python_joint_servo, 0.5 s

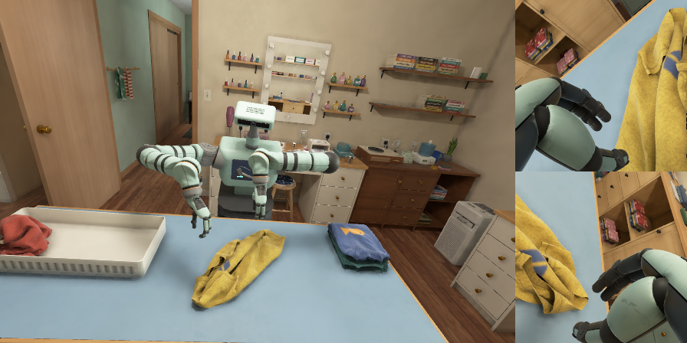R joints 100 69 -68 95 114 -78 24, 602 -182 1000, 4 -16 -99, 70 71 -8, 36, tips 13 15 104, 18 64 105, 3 64 106. L joints 120 45 -77 104 124 -114 136, 492 16 1009, -20 -4 -98, -95 -23 21, 33, tips 13 -17 104, 18 -62 105, 3 -62 105. Torso joints 161. Base. Camera 1236 -79 1514, -91 10 -41, 6 99 11
right.servo_j([1.752, 1.201, -1.186, 1.655, 1.990, -1.355, 0.426])
right.gripper.move(0.036)
right.move_thumb(0.013, 0.015, 0.104)
right.move_index(0.018, 0.064, 0.105)
right.move_middle(0.003, 0.064, 0.106)
left.servo_j([2.089, 0.777, -1.350, 1.816, 2.163, -1.985, 2.370])
left.gripper.move(0.033)
left.move_thumb(0.013, -0.017, 0.104)
left.move_index(0.018, -0.062, 0.105)
left.move_middle(0.003, -0.062, 0.105)
torso.move(0.161)
base.move(0.000, 0.000, 0.000)

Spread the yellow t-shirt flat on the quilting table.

right.servo_j([1.594, 1.069, -1.110, 1.447, 1.903, -1.181, -0.027])
right.gripper.move(0.030)
right.move_thumb(0.013, 0.020, 0.104)
right.move_index(0.018, 0.060, 0.105)
right.move_middle(0.003, 0.061, 0.105)
left.servo_j([2.135, 0.558, -1.520, 1.663, 2.144, -1.948, 2.712])
left.gripper.move(0.017)
left.move_thumb(0.013, -0.026, 0.103)
left.move_index(0.018, -0.055, 0.104)
left.move_middle(0.003, -0.058, 0.105)
torso.move(0.158)
